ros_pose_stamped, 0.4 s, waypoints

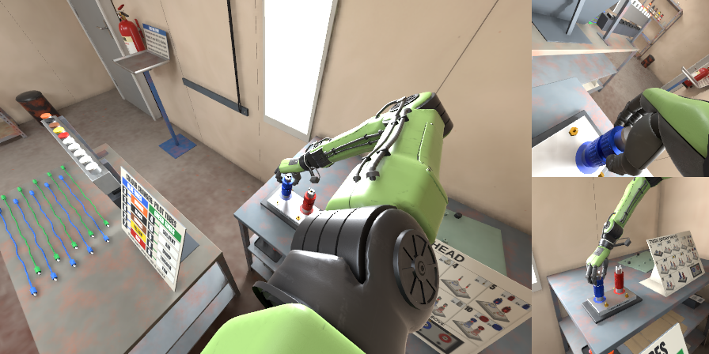R 354 -532 976, 5 -10 -99, 96 28 2, 39, tips 15 19 124, 23 72 125, 6 73 125, -10 40 61. Base. Head -52 50. Camera 98 -61 1633, 39 -51 -77, -79 -61 0
pose: {position: {x: 0.3535, y: -0.5324, z: 0.9762}, orientation: {x: 0.599, y: 0.799, z: -0.025, w: 0.050}}
gripper: {position: 0.0390}
thumb: {thumb_x: 0.0147, thumb_y: 0.0186, thumb_z: 0.1241}
index: {index_x: 0.0235, index_y: 0.0721, index_z: 0.1254}
middle: {middle_x: 0.0065, middle_y: 0.0731, middle_z: 0.1254}
ring: {ring_x: -0.0098, ring_y: 0.0402, ring_z: 0.0612}
base: {forward: 0.0000, left: 0.0000, turn_left: 0.000}
head: {pan: -0.909, tilt: 0.873}

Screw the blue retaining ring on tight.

pose: {position: {x: 0.3538, y: -0.5331, z: 0.9745}, orientation: {x: 0.693, y: 0.721, z: -0.004, w: 0.010}}
gripper: {position: 0.0237}
thumb: {thumb_x: 0.0163, thumb_y: 0.0277, thumb_z: 0.1230}
index: {index_x: 0.0232, index_y: 0.0675, index_z: 0.1245}
middle: {middle_x: 0.0063, middle_y: 0.0675, middle_z: 0.1238}
ring: {ring_x: -0.0098, ring_y: 0.0412, ring_z: 0.0577}
base: {forward: 0.0001, left: 0.0000, turn_left: 0.000}
